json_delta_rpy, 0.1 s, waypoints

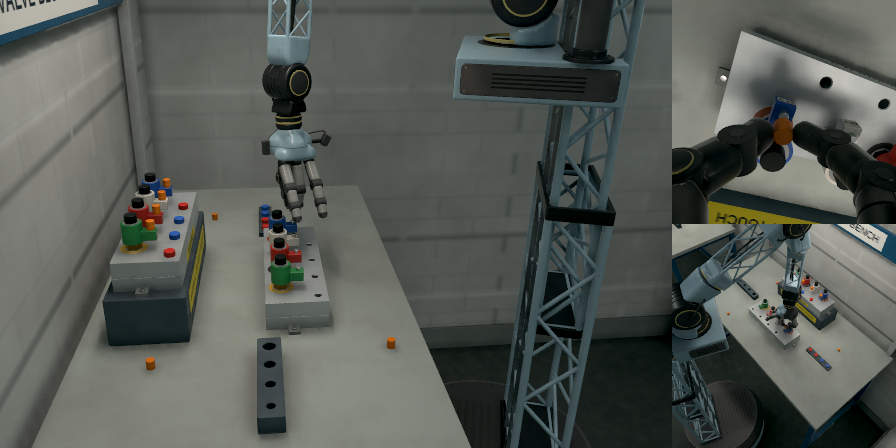R 528 121 151, -4 5 -100, -60 79 6, 12, tips 0 -20 175, 30 111 167, 0 16 178, -30 111 168. Base. Camera 123 1445 684, 20 -90 -39, -97 -23 1

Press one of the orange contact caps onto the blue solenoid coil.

{"arm": {"position": {"x": 0.6, "y": 1.2, "z": -7.7}, "rotation": {"roll": 0.2, "pitch": 0.0, "yaw": 0.0}, "grip": 0.00, "thumb": {"thumb_x": 0.0, "thumb_y": 2.8, "thumb_z": -0.9}, "index": {"index_x": 0.0, "index_y": -0.2, "index_z": 0.2}, "middle": {"middle_x": 0.0, "middle_y": -3.1, "middle_z": -1.6}, "ring": {"ring_x": 0.0, "ring_y": 0.5, "ring_z": -0.6}}, "base": {"forward": 0.0, "left": 0.1, "turn_left": 0.0}}
